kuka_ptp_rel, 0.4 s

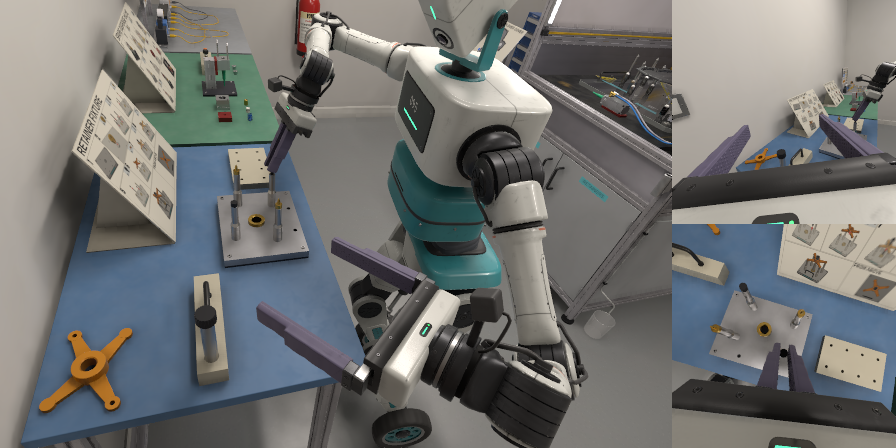R joints 95 45 -91 128 -107 81 68, 433 -118 154, 37 12 -92, 31 -95 0, 14. L joints -13 47 60 106 -57 81 -45, 396 435 344, 73 -68 -7, -68 -73 2, 128. Torso joints 365. Base. Camera 446 761 709, -17 -75 -64, -99 13 11

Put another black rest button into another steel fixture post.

R: PTP_REL {A1 -1.13, A2 0.19, A3 -0.75, A4 0.15, A5 -1.62, A6 -0.69, A7 0.19}
R: GRIP(0.0)
